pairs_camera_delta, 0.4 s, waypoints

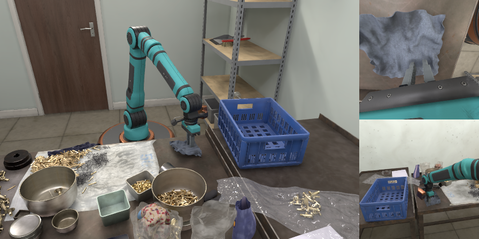R 54 123 1329, 0 89 46, -44 -41 80, 19. Camera 1511, 1 -88 -47

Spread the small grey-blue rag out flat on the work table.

position x=+19 y=+22 z=-33 rotation rx=+0.8 ry=-0.2 rz=+0.4 grip=+70
